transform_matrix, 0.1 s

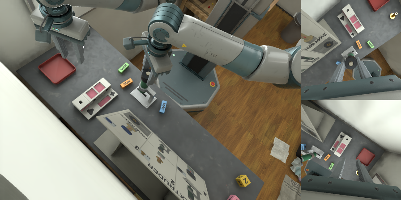R 730 -327 985, 0 0 -100, 34 -94 0, 44. L 599 -107 951, 0 0 -100, -54 -84 0, 43. Camera 919 11 1543, -39 -8 -92, -59 78 18
right matrix: 0.939 0.343 0.001 0.730 0.343 -0.939 0.003 -0.327 0.003 -0.003 -1.000 0.985; gripper: 0.044
left matrix: 0.845 -0.535 -0.004 0.599 -0.535 -0.845 0.003 -0.107 -0.005 0.000 -1.000 0.951; gripper: 0.043

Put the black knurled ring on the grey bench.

right matrix: 0.939 0.343 0.002 0.729 0.343 -0.939 0.003 -0.327 0.003 -0.002 -1.000 0.985
left matrix: 0.940 -0.340 -0.001 0.599 -0.340 -0.940 -0.004 -0.107 0.001 0.004 -1.000 0.955; gripper: 0.032
